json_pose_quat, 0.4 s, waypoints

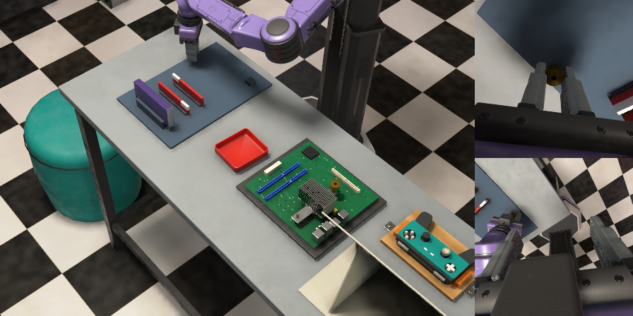R 544 -41 333, 0 0 -100, 0 -100 0, 94. L 462 129 36, 0 0 -100, 42 91 0, 24. Base. Camera 733 1596 1325, -17 -62 -76, -96 27 0
{"right": {"position": [0.544, -0.041, 0.333], "rotation": [0.000, 1.000, 0.000, 0.000], "gripper": 0.094}, "left": {"position": [0.462, 0.129, 0.036], "rotation": [0.002, -0.213, -0.977, 0.001], "gripper": 0.024}, "base": [0.000, 0.000, 0.000]}

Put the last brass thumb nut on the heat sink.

{"left": {"position": [0.462, 0.129, 0.070], "gripper": 0.018}}
